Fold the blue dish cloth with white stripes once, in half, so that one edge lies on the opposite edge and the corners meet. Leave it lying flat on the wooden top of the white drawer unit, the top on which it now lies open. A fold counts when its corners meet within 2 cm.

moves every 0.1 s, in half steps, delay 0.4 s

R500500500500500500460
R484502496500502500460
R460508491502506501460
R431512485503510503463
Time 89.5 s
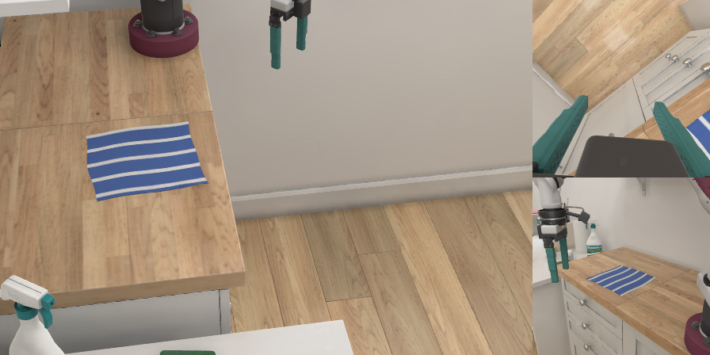C539 R509742647500600500443500418080

R413516479503512503500
R402520478505514503500
R398520478506516505500
R398520478506516505500
R397522476504516505500
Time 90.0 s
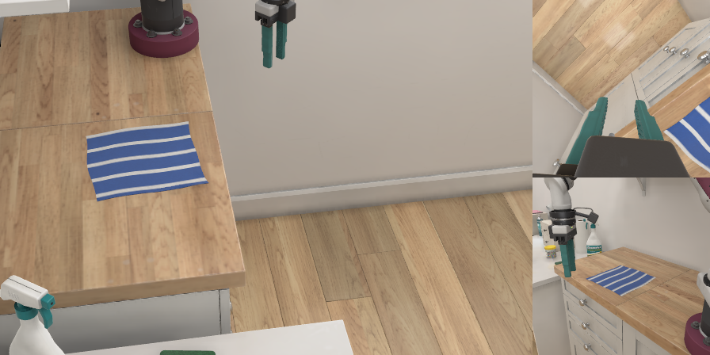C539 R499743645499600501439501421026

R395522476504516507500
R396522478506518507500
R398524478506518507500
R398524478504518507500
R397524476504518507500
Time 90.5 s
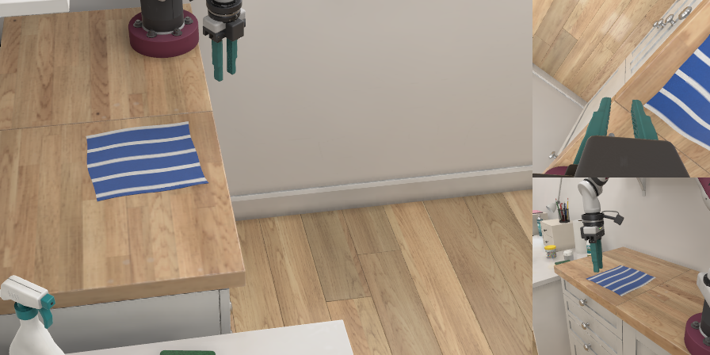C539 R473749639498600506429503430025

R398526478506520507500
R398526478506520507500
R398526478506522507500
R400528477506522507500
R400530477507524508500
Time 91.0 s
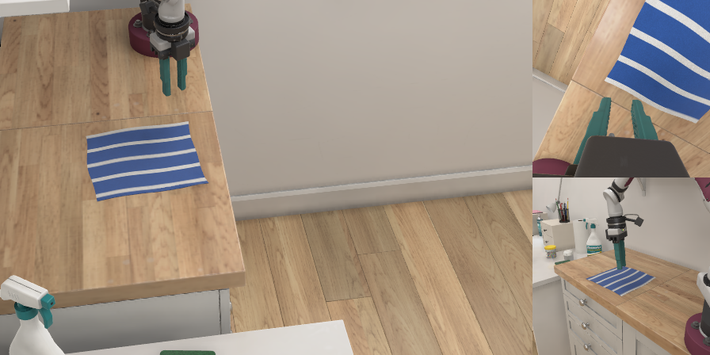C539 R447755634495599512418503443025

R402532476507524508500
R404532478507524508500
R418528482506522507500
R433524486504520507500
R457516489504512505500
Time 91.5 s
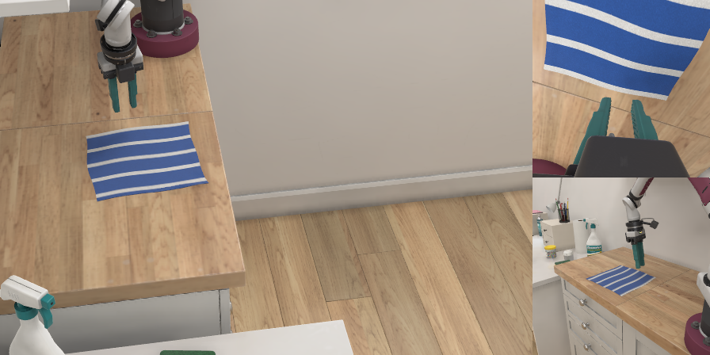C539 R422762628494598520408503460025

R480508495
hold
R500500500498500501500
hold
hold
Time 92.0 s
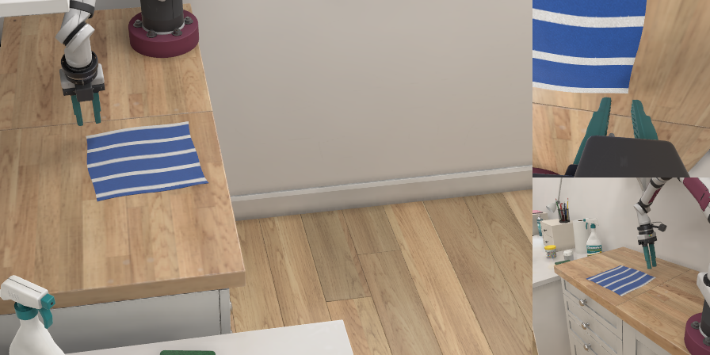C539 R405768625494596526403501475025

R500504500
R499520502494502500500
R498538507487502498500
R498546507486502496500
R499544504491502496500
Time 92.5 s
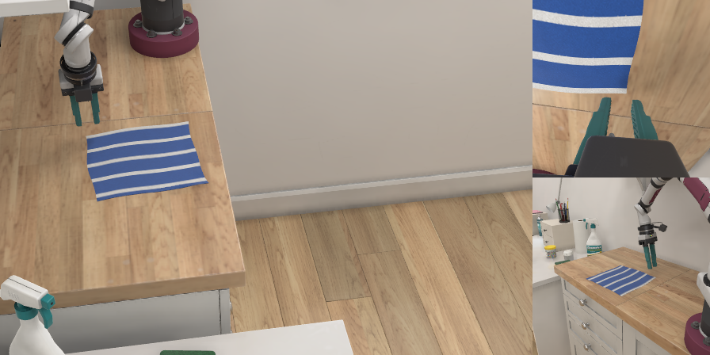C539 R405768625494597525403500475025

R501532502
R500520500
R500510500
hold
hold
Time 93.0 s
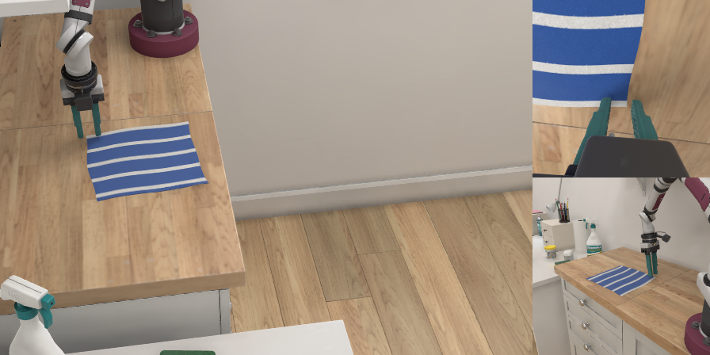C539 R405777626496598517403500477025

R496504499500500500491
R489504497501500502484
R484504496
R485504498
R491504498500500500500
R496504499
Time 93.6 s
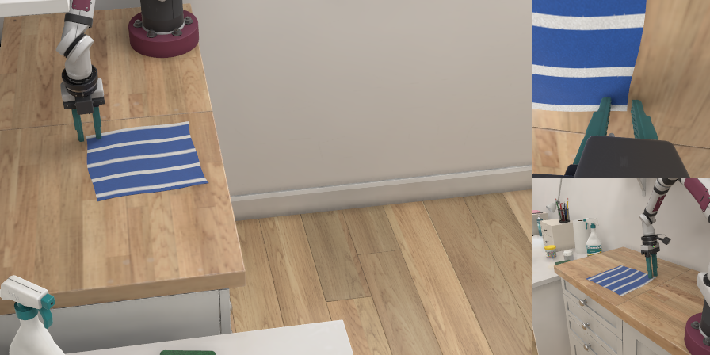C539 R405779626497598517403501477025

hold
R498504501500500500495
hold
hold
hold
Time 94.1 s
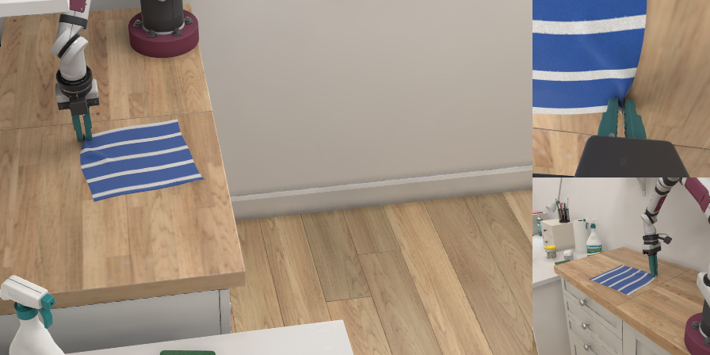C539 R402779625496598517403500477007

R501500502
R505484503499500504500
R514462504498500507500
R529442508496500514500
R548434513493498519500
R564436519492498523500
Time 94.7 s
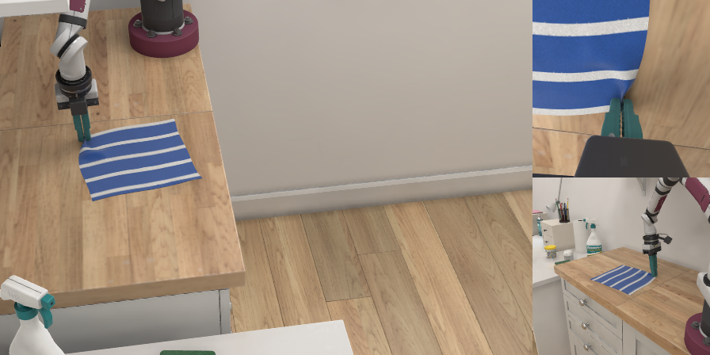C539 R402779625497598517403501477002

R577444521491500526500
R586458523491500526500
R591470526492498523500
R591486528493498521500
R584498524493500519500
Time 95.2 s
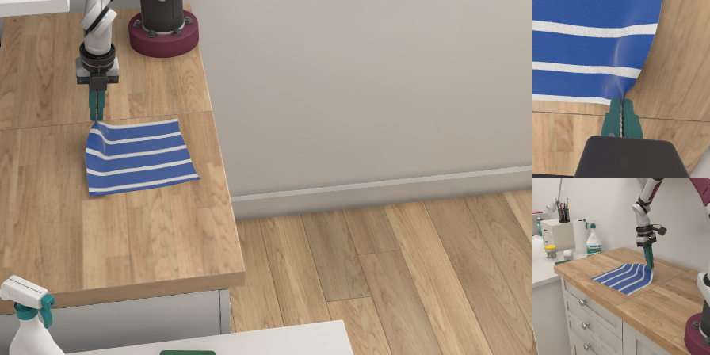C539 R411765628483598511404486476002

R553504516495500512500
hold
hold
hold
R524512512496500509500
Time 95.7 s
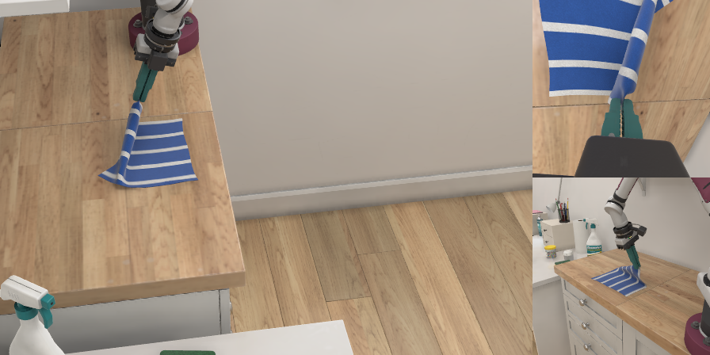C539 R433759634463593503409464478002

R549524525493498519500
R559540531492498523500
R552550529492498521500
R540554524493498519500
R528550519494498514500
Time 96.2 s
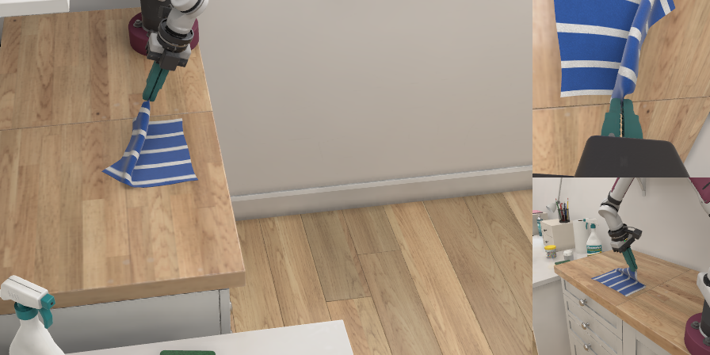C539 R437760635459591502411461478002

R516544512
R509536508
R504520505
hold
R500500500
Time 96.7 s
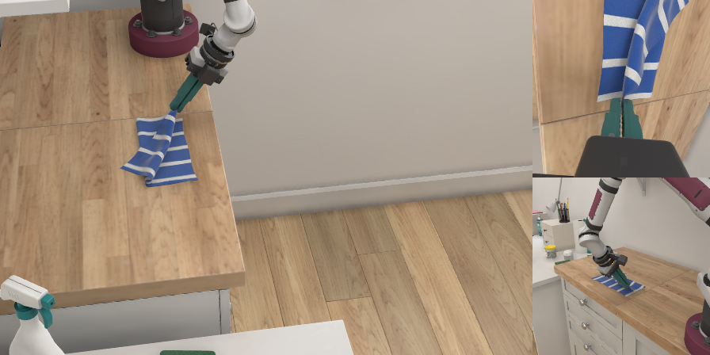C539 R449772642443582495420443480002

hold
R500500500500500500510
hold
hold
hold
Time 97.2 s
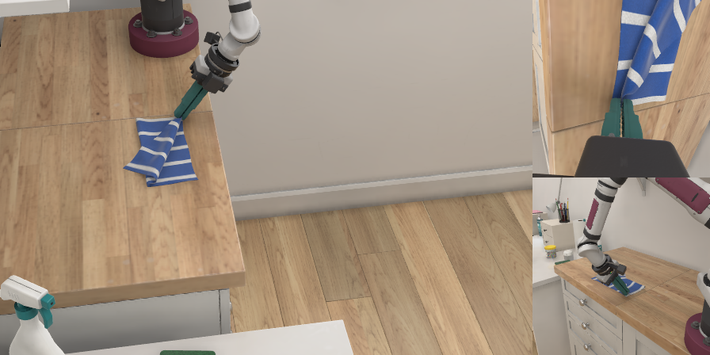C539 R450776643443582494420443480002

R500498500500500500512
R504488499499506496500
R512480497497514488500
R507474490495520483500
R502476485494524481500
